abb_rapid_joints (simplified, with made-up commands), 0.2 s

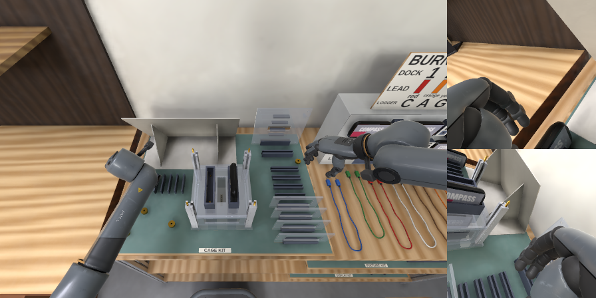R joints 69 104 -101 132 71 -18 11, 465 -292 261, 1 0 -100, 77 64 0, 50, tips 17 14 124, 27 80 124, 6 81 125, -16 80 121. L joints -1 18 -16 99 -21 -77 87, 539 332 140, 20 -5 -98, -47 -88 -5, 34, tips 17 -22 124, 26 -72 124, 6 -72 125, -15 -72 121. Torso joints 887. Base. Head -1 52. Camera 125 -1 776, 62 -1 -78, -1 -100 0
T_ROB_R: MoveAbsJ [69.1,104.2,-101.5,132.2,71.1,-17.8,11.1], v10, fine, tool0;
T_ROB_R: g_MoveTo 50.0;
T_ROB_R: Set_thumb [16.6,13.6,123.8];
T_ROB_R: Set_index [26.5,79.7,124.5];
T_ROB_R: Set_middle [5.6,80.6,124.9];
T_ROB_R: Set_ring [-15.6,80.4,121.2];
T_ROB_L: MoveAbsJ [-0.6,18.2,-15.8,99.0,-20.7,-76.6,86.9], v10, fine, tool0;
T_ROB_L: g_MoveTo 33.6;
T_ROB_L: Set_thumb [16.6,-21.7,123.7];
T_ROB_L: Set_index [25.8,-71.8,124.4];
T_ROB_L: Set_middle [5.6,-71.9,124.7];
T_ROB_L: Set_ring [-14.8,-71.6,121.3];
Set_torso [887.3];
Set_base [0.0,0.0,0.0];
Set_head [-0.6,51.6];

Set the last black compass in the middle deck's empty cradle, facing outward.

T_ROB_R: MoveAbsJ [69.2,104.3,-101.4,132.3,71.3,-17.9,10.9], v10, fine, tool0;
T_ROB_R: g_MoveTo 49.8;
T_ROB_R: Set_thumb [16.5,12.9,123.8];
T_ROB_R: Set_index [26.5,80.3,124.4];
T_ROB_R: Set_ring [-15.6,80.6,121.2];
T_ROB_L: MoveAbsJ [3.7,14.1,-14.7,92.9,-24.9,-83.2,96.5], v150, fine, tool0;
T_ROB_L: Set_thumb [16.7,-21.9,123.6];
T_ROB_L: Set_index [25.9,-71.8,124.4];
T_ROB_L: Set_middle [5.6,-71.5,124.7];
T_ROB_L: Set_ring [-15.0,-71.6,121.3];
